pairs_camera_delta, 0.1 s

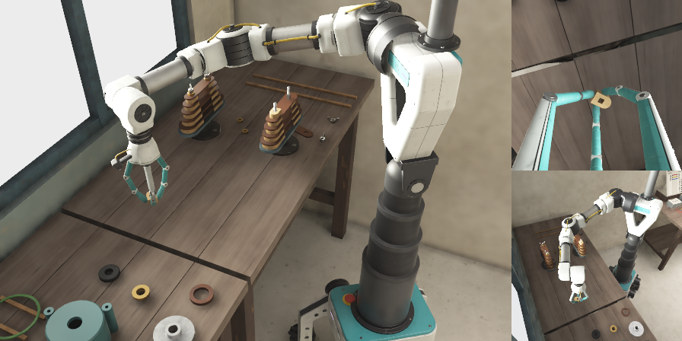R -278 77 1488, 3 78 63, -33 -59 74, 21, tips 0 -12 198, 17 8 199, -18 9 199. Base. Camera 1051, -3 -78 -63

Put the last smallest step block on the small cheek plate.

position x=+36 y=-60 z=-2 rotation rx=+0.1 ry=+3.6 rz=+2.8 grip=-15 thumb thumb_x=+0 thumb_y=+2 thumb_z=+0 index index_x=-7 index_y=-2 index_z=-2 middle middle_x=+7 middle_y=-1 middle_z=-2 | base forward=+0 left=+0 turn_left=+0.0
